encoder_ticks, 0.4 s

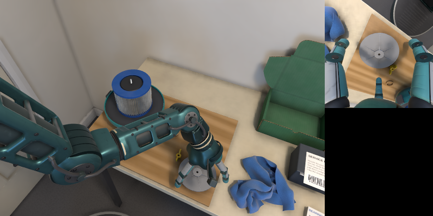R joints 33 11 72 -36 -63 -113, 378 -261 66, 0 1 -100, -2 100 1, 148, tips 0 -84 153, 73 42 152, -73 42 153. Torso joints 839. Base. Camera 51 -294 747, 57 28 -78, 43 -90 -1
2422,2169,2869,1635,1330,766,148,0,-84,153,73,42,152,-73,42,153,839,0,0,2048

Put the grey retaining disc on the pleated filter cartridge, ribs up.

2417,2171,2850,1627,1342,782,148,0,-84,153,72,42,153,-73,42,153,839,0,0,2048
